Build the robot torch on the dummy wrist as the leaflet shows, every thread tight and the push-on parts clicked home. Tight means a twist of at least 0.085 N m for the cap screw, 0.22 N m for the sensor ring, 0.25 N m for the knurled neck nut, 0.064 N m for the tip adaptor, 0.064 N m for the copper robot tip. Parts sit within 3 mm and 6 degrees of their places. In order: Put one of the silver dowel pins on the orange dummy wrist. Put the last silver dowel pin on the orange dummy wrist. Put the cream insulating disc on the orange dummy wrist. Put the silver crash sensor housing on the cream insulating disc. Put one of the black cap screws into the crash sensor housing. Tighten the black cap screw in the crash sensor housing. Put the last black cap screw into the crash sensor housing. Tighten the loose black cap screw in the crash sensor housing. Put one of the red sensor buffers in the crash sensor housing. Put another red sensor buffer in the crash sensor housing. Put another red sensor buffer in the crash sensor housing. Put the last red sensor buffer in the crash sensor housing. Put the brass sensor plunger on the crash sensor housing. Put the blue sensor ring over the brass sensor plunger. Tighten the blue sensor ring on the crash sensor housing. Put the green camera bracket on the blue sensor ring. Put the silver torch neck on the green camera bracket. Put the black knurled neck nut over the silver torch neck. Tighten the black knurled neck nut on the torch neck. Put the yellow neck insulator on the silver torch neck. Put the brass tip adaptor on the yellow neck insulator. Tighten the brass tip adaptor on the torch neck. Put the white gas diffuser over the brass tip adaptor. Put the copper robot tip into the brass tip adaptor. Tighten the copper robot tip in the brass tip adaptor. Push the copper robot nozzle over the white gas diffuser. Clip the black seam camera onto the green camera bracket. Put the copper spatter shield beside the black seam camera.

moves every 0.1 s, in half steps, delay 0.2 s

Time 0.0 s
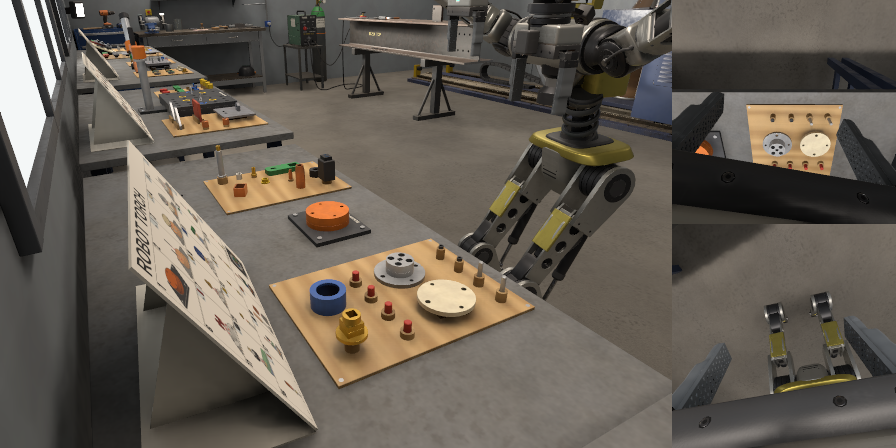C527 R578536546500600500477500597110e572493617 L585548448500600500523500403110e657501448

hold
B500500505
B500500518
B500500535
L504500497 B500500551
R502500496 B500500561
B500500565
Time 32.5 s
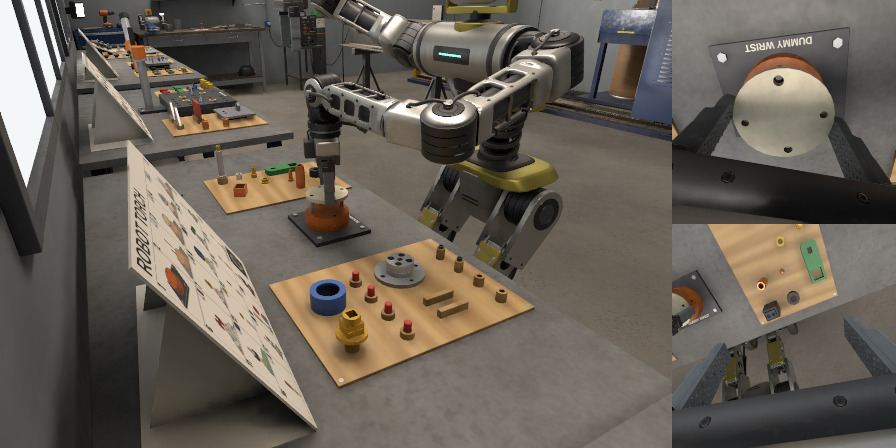C527 R473531550500600500471500596110e497504611 L493600479500600500511500401091e543552427

L500510500
L500510500
L500512500
L500512500
L500510500
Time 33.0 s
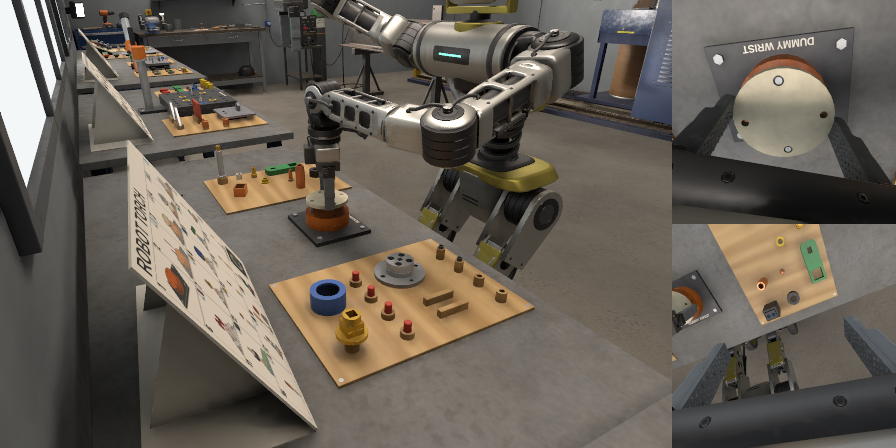C527 R473531550500600500471500596110e497504611 L493603479500600500511500401091e544554428

L500510500
L500510500
L500510500
L500510500
L500510500
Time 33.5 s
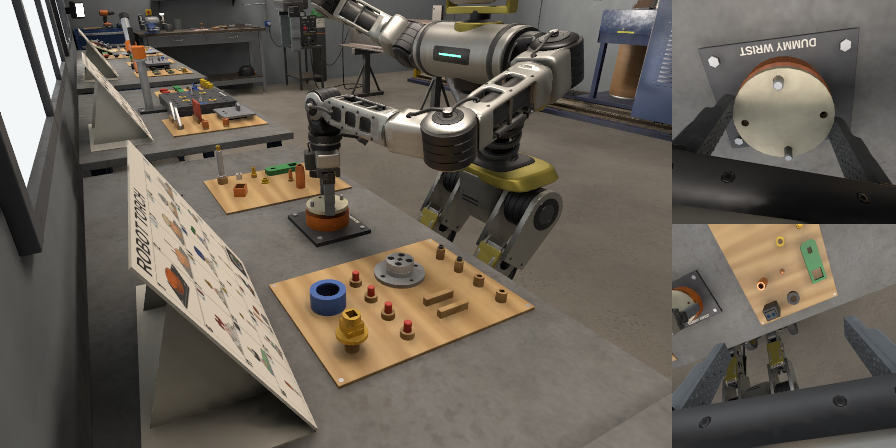C527 R473531550500600500471500596110e497504611 L493606479500600500511500401091e544555428

L500506500
hold
L500500500
hold
L500502500500500500515
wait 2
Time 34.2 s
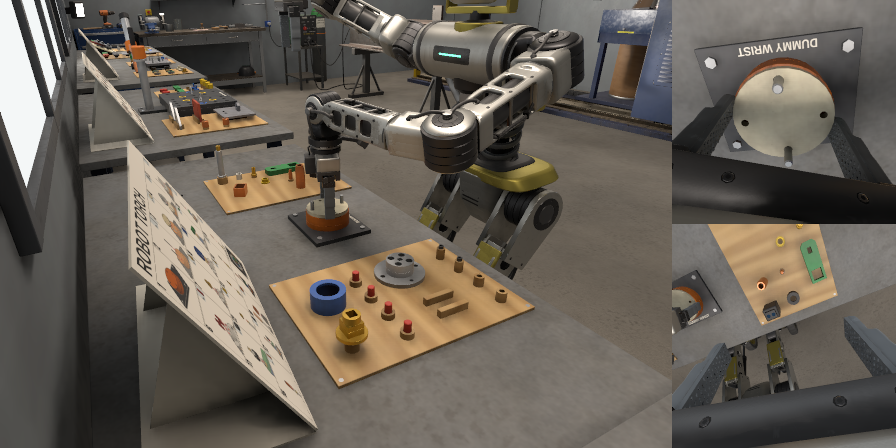C527 R473531550500600500471500596110e497504611 L493607479500600500511500401091e544556428

hold
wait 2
L500480500
L502460496500500500464
L511448481
L522448460
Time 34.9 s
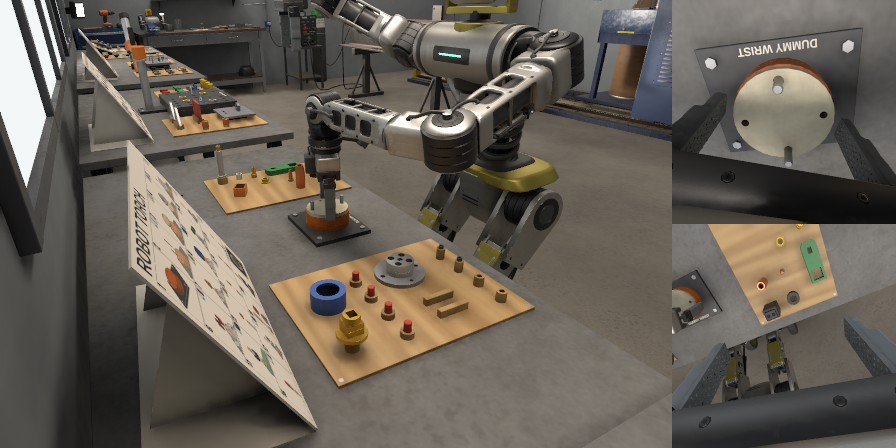C527 R473531550500600500471500596110e497504611 L493604479500600500511500401106e544554427

L539468433e544482442
L551492412e565488428
L556504403
L557504401
L559504402
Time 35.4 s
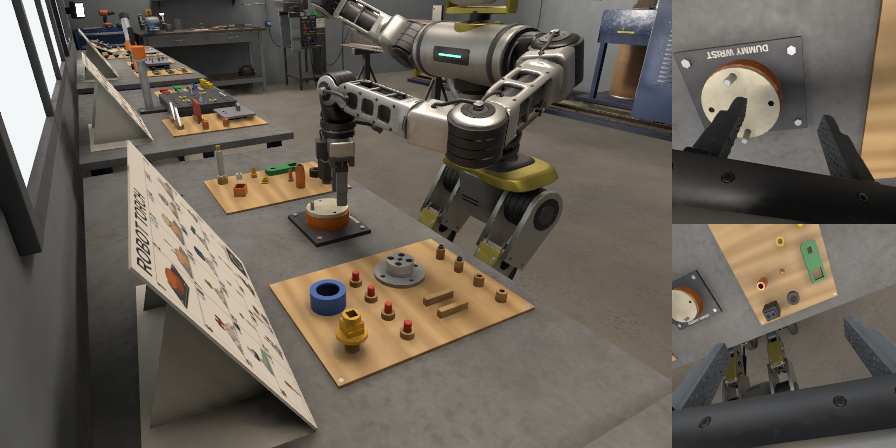C527 R473531550500600500471500596110e497504611 L503596462500600500511500401070e558551412

L558504404
L558504404
L555504405
L548512417
L538522436
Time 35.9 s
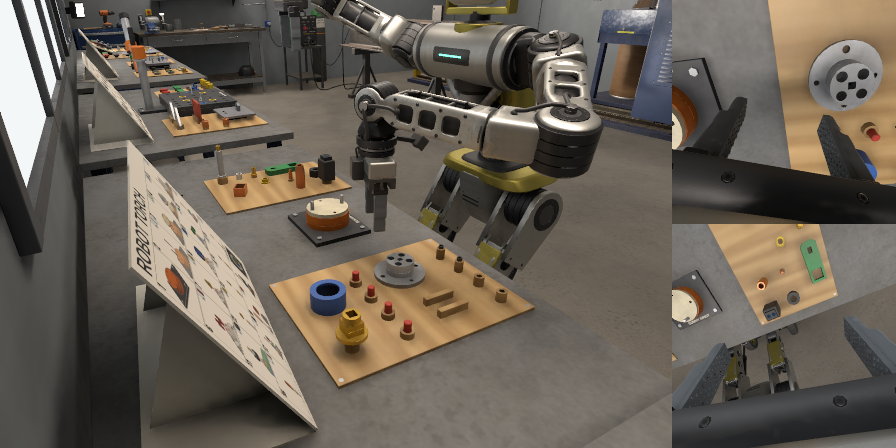C527 R473530550500600500471500596110e497504611 L519597436500600500511500401070e584548399

L520530463
L507532488498500499500
L501520498
hold
hold
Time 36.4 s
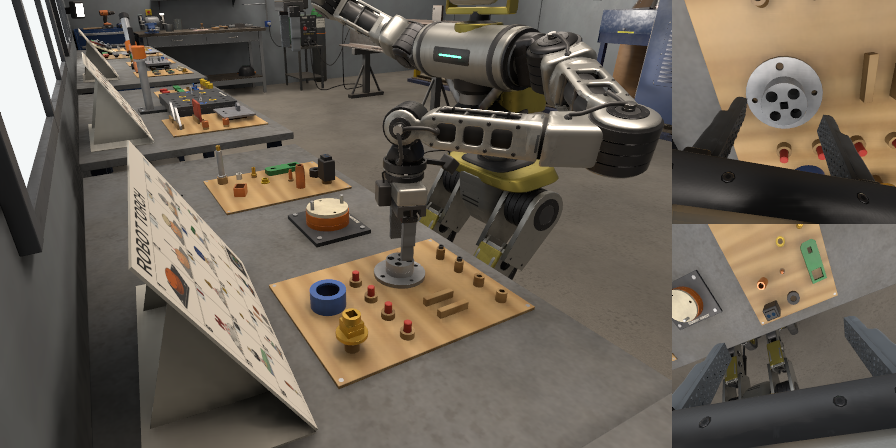C527 R473531550500600500471500596110e497504611 L526604424500600500511500401070e593549398

L498514499e497498501
L498528499
L500530500
L502526501
L500514500
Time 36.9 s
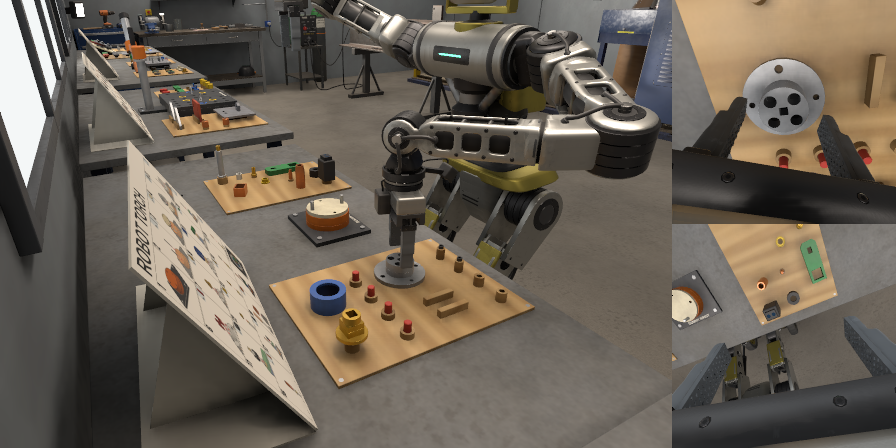C527 R473530550500600500471500596110e497504611 L526608424500600500511500401070e593550398

L500504500
hold
L500500500500500500460
L500500500500500500460
L500500500500500500460
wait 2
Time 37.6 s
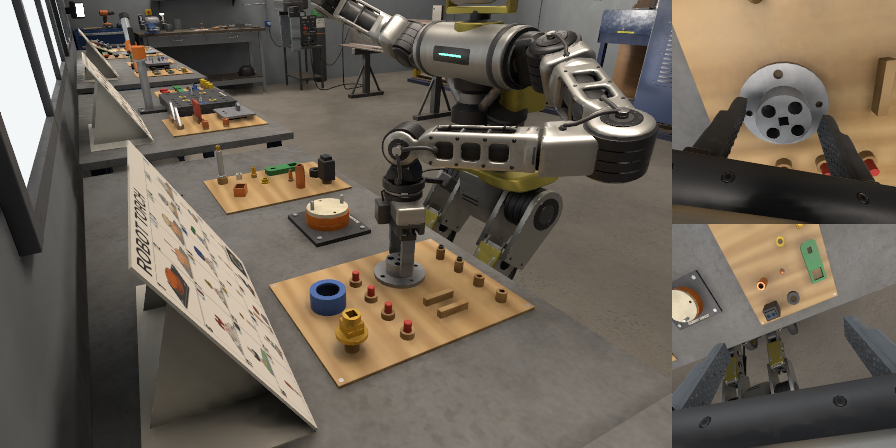C527 R473531550500600500471500596110e497504611 L526611424500600500511500401070e593550398

L500500500500500500460
L500500500500500500490
L500500500500500500490
L500500500500500500490
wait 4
L496480507
L488464518
L470460545
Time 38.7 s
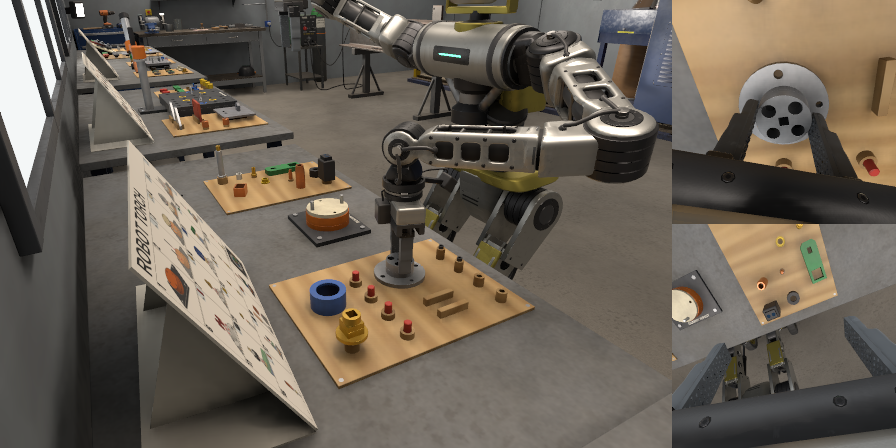C527 R473531550500600500471500596110e497504611 L526609425500600500511500401049e593550398

L456464576
L446464594500502500500
L442466601e400500536
L440466604e397496546
L438466603502502501500e397494558
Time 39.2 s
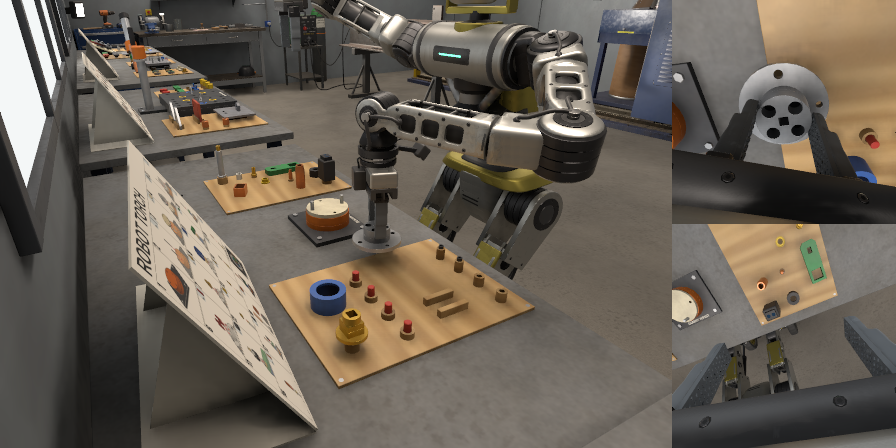C527 R473530550500600500471500596110e497504611 L514599445501600500510500401049e572551404

L439466601e405492564
L442468601e410486572
L446472594
L454478580500502500500
L470500550
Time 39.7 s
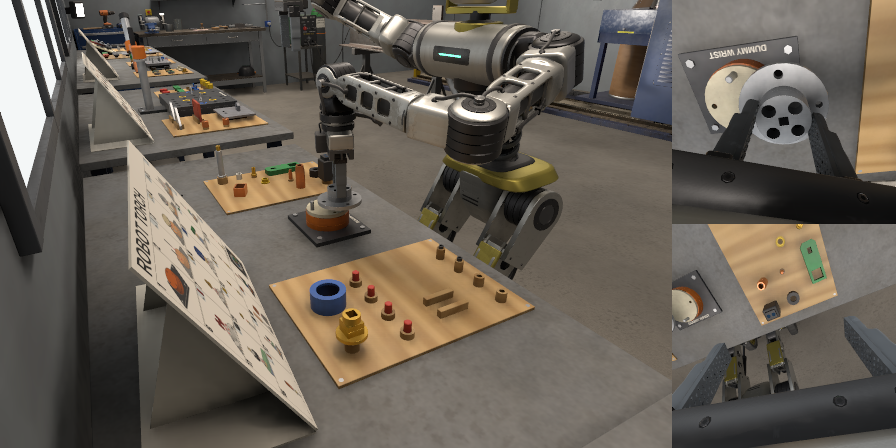C527 R473530550500600500471500596110e497504611 L497591472501600500509500400049e547548421

L488522521
L498522504
hold
hold
hold
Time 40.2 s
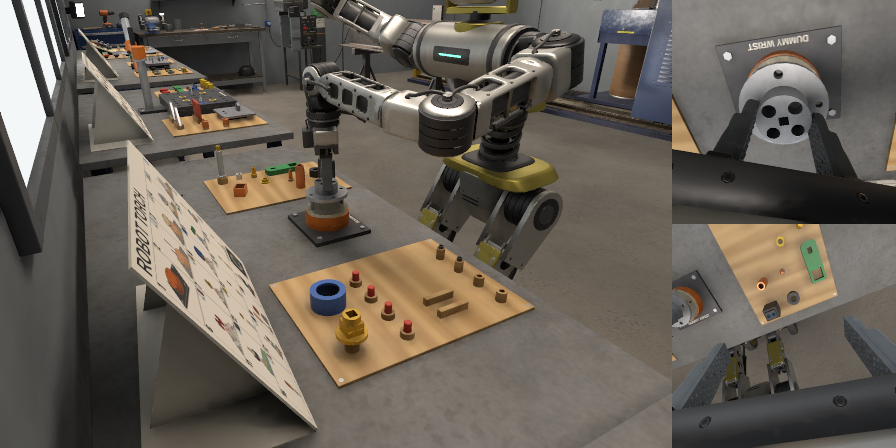C527 R473531550500600500471500596110e497504611 L493593479501600500509500400049e542549427

hold
L500502500
L500506500
L501510498
L501510498
L500510500
L500510500
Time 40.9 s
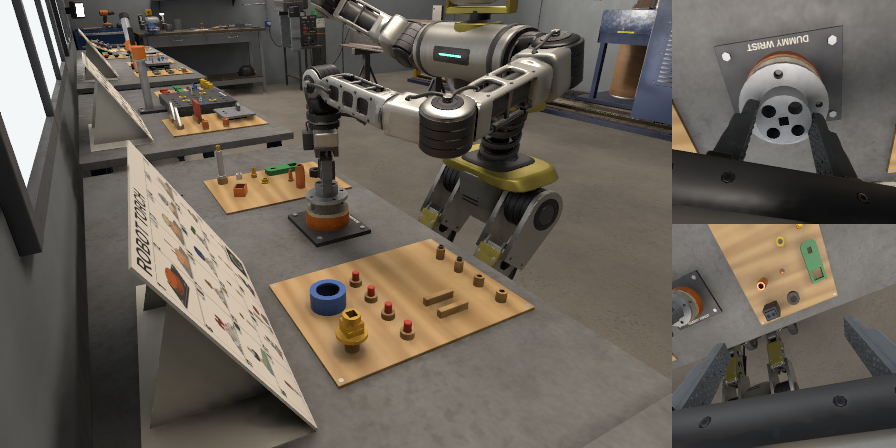C527 R473531550500600500471500596110e497504611 L493595479501600500508500400049e543550427

L500510500
L500508500
L500508500
L500510500
L500510500
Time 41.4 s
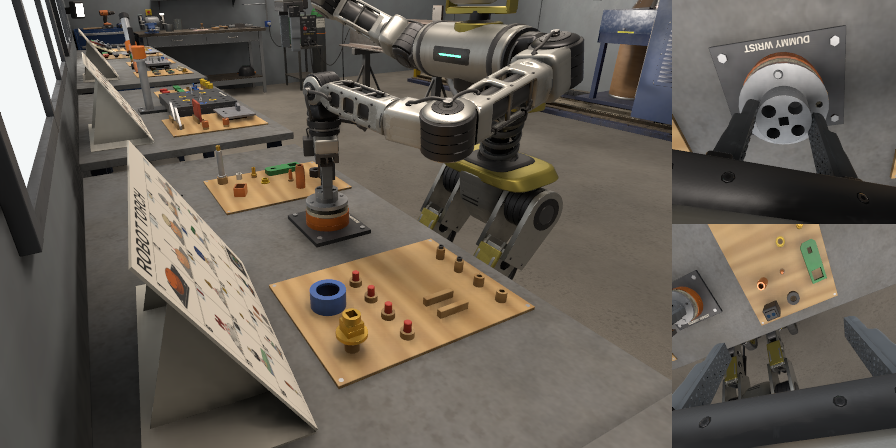C527 R473531550500600500471500596110e497504611 L493598479501600500508500400049e543552427

L500506500
L500502500
hold
hold
L500502500500500500517
hold
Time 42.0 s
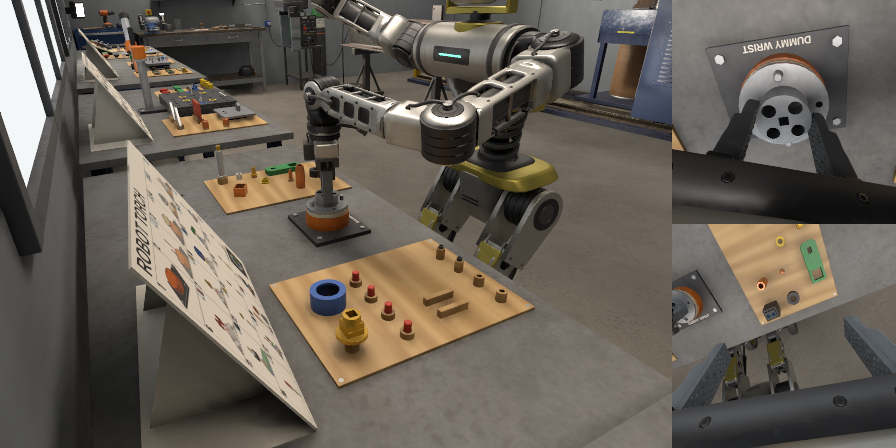C527 R473530550500600500471500596110e497504611 L493600479500600500509500400049e543552427

hold
hold
hold
hold
L500480500
L504464497500500500460
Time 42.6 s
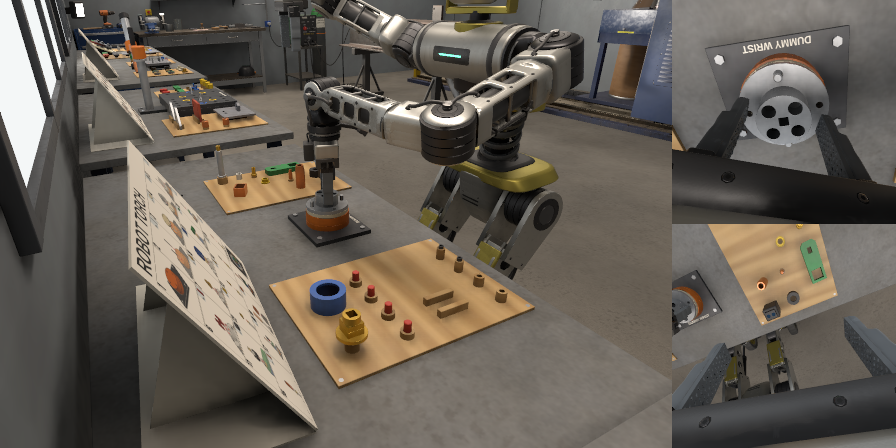C527 R473531550500600500471500596110e497504611 L493600479500600500509500400066e543553427

L524464481500502500460
L546476462500504500461
L568492444500504500500
L582508434500506500500e574500429
L589514430500508500500
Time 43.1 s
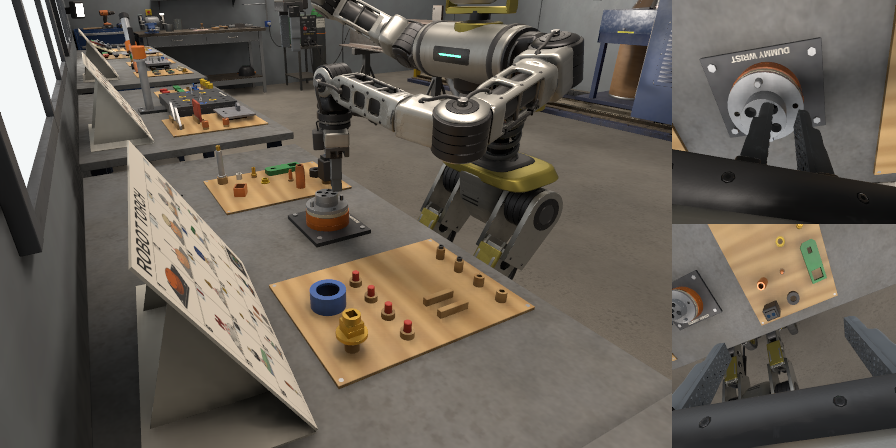C527 R473531550500600500471500596110e497504611 L503593471500600500506500400022e550551418

L589514430501508498500
L589514430501508498500
L589516430500508500500
L589514430498508499500
L586514431499508497500
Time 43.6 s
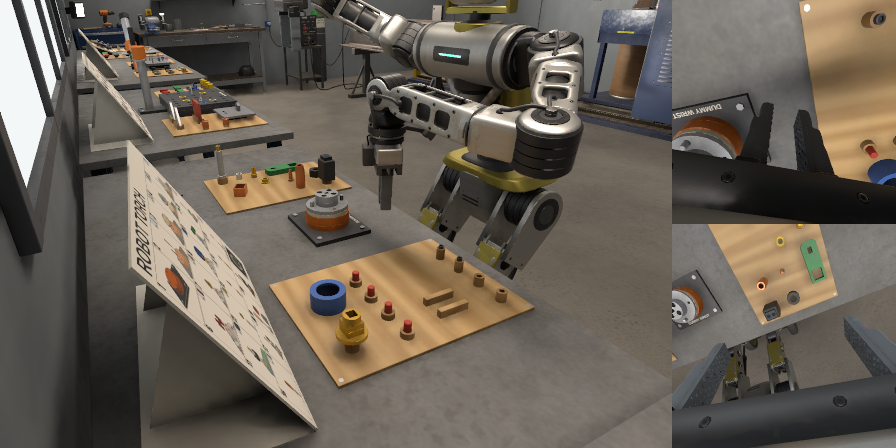C527 R473531550500600500471500596110e497504611 L527597452499600500499500400022e578550401

L577516440501506498500
L562520450500504500500
L535526469
L513530489
L501520498
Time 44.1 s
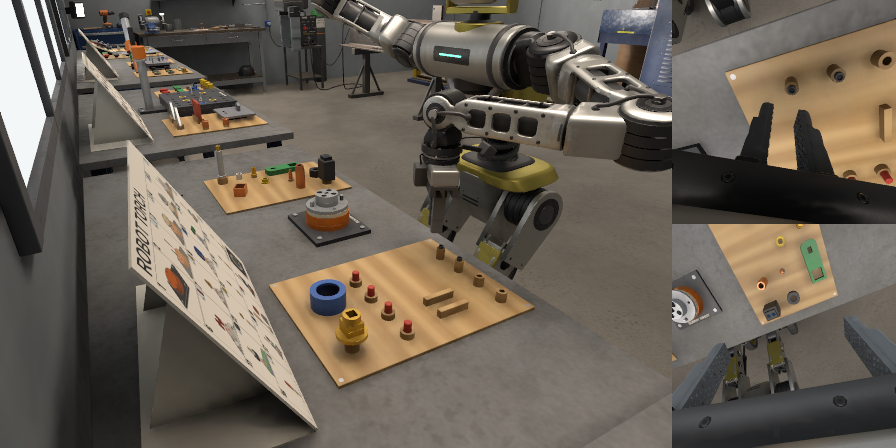C527 R473530550500600500471500596110e497504611 L545602438499600500494500400022e605546397

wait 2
L500500500
L500502500
L500512500
L502522501
L503524499500502500500
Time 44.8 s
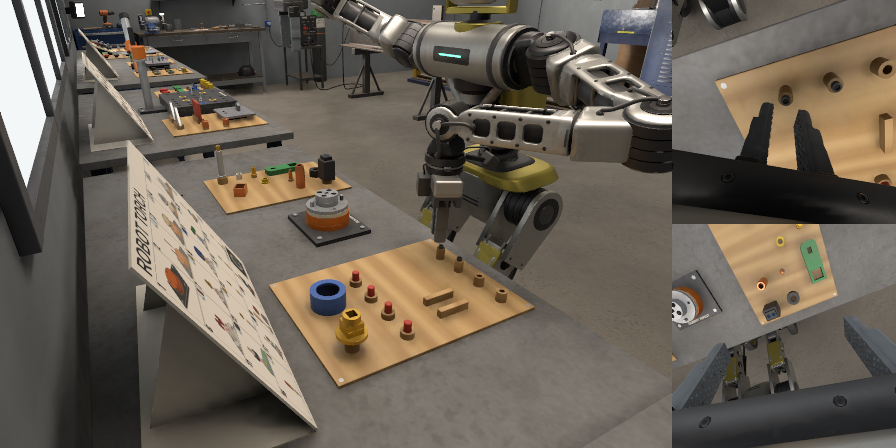C527 R473531550500600500471500596110e497504611 L546605438500600500494500400022e605547397

L501520498
L500512500
hold
hold
L500500500498500499478
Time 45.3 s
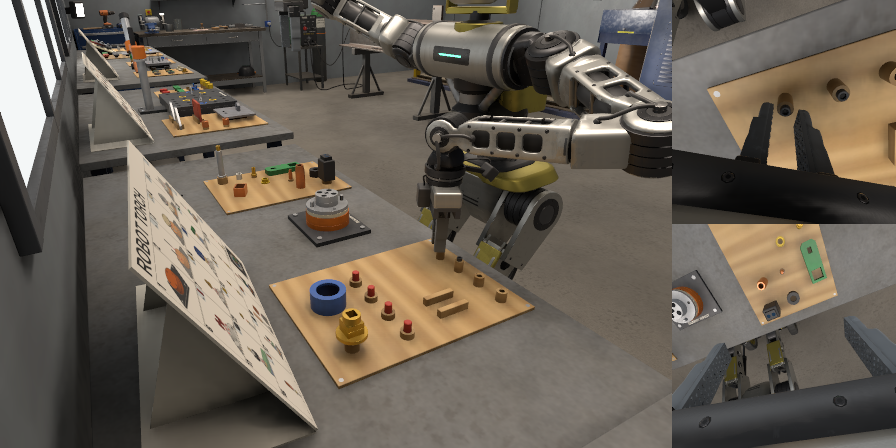C527 R473531550500600500471500596110e497504611 L546610438500600500493500400022e605548397

hold
hold
hold
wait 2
L500478500
L498452499
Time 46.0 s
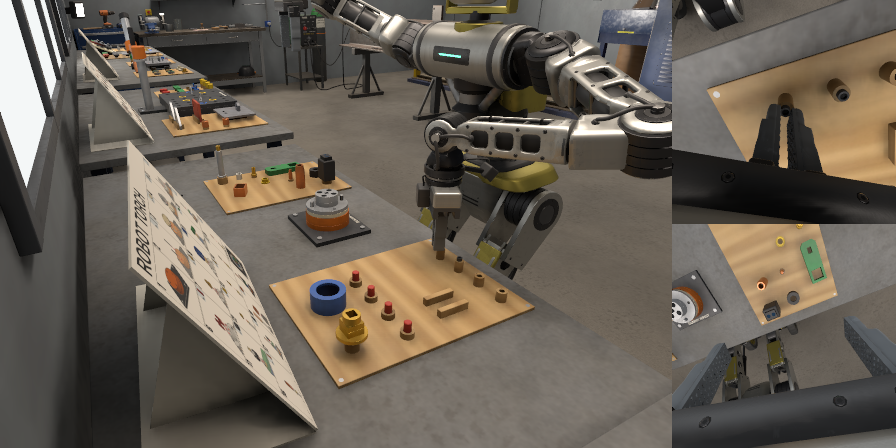C527 R473531550500600500471500596110e497504611 L546610438500600499493499400009e605549397

L497424501
L491410509501502498500
L458432539501512498500e425490500
L424466568500524500500e370510515
L406484583500528500500e353516531
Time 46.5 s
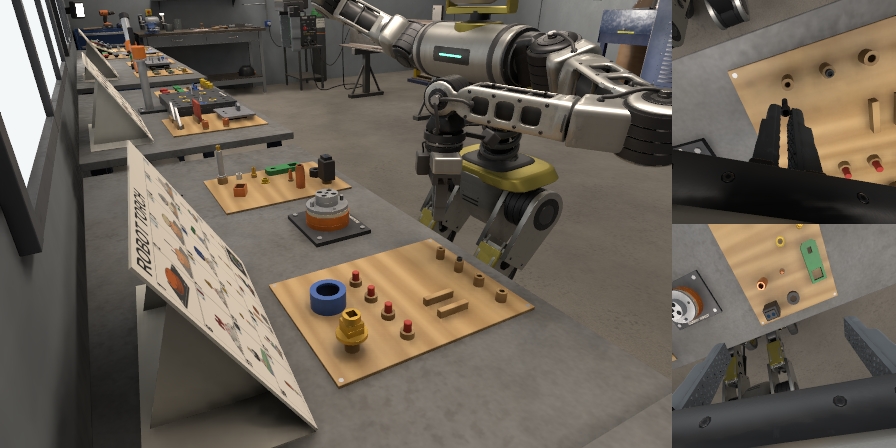C527 R473530550500600500471500596110e497504611 L542592441500600500489500401009e597544396

L405488585500528500500
L405488585502530501500
L405488585502530501500
L403488584501528503500
L406488583501528503500
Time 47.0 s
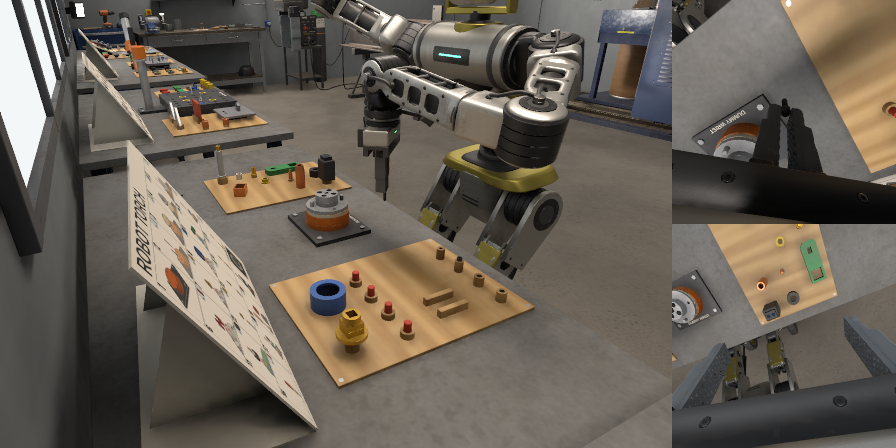C527 R473530550500600500471500596110e497504611 L516588464501600500463500407009e560547409

L406488583501530503500
L408494579499528502500
L426518564499522502500
L448544544501516503500
L472550521
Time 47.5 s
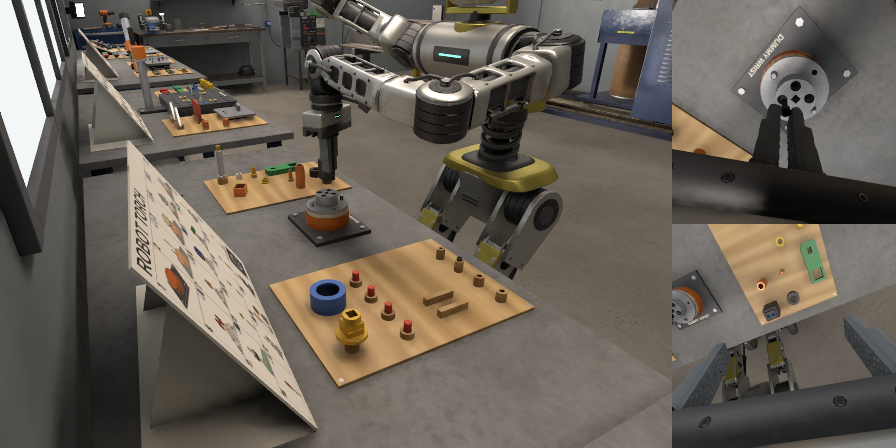C527 R473531550500600500471500596110e497504611 L492587485501600499441500420009e538544432

L490544506502504501500
L498526499
L501510498
L501502498
hold
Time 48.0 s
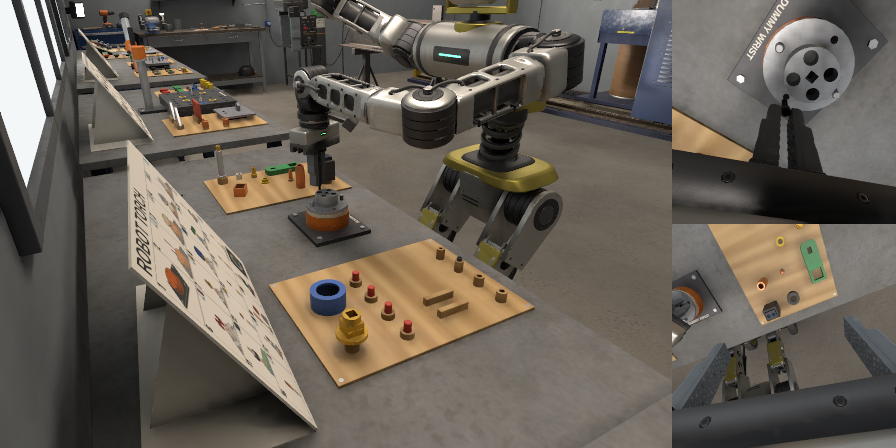C527 R473530550500600500471500596110e497504611 L488596488500600500437500422009e537548435

hold
L500502500496500503500
L500504500494500503500
L500504500495500502500e496490503
L500506500
L500508500
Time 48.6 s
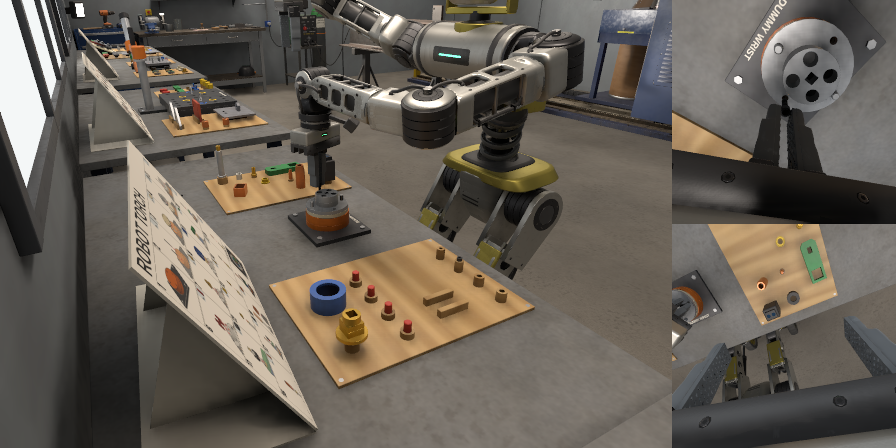C527 R473531550500600500471500596110e497504611 L488597488499600497437497422009e536548436

L500512500
L500512500
L500512500
L501512498
L501510498
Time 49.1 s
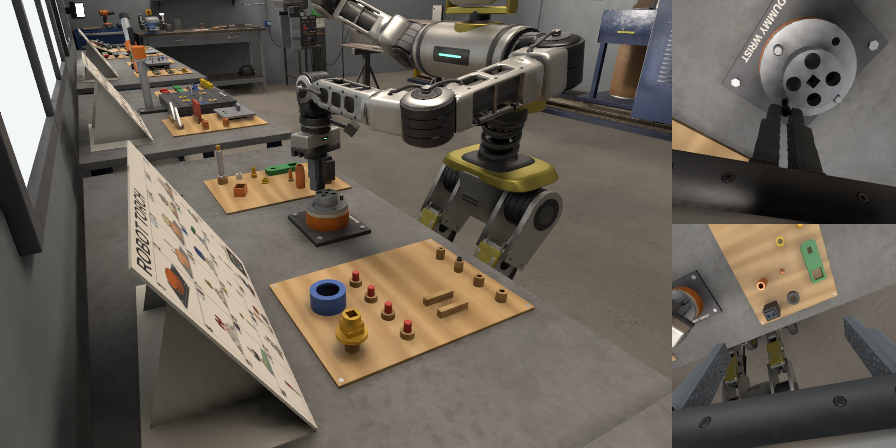C527 R473531550500600500471500596110e497504611 L488599488499600496437497422009e537549436

L500510500
L500512500
L500508500
L500504500
hold
